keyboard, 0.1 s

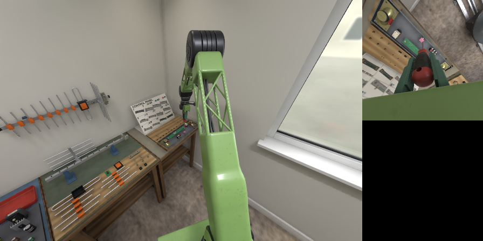R 32 573 884, 0 100 0, 34 0 -94, 32. Base. Camera 760, 0 56 83, 100 0 0

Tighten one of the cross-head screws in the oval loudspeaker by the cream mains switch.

> d14 w16 x32
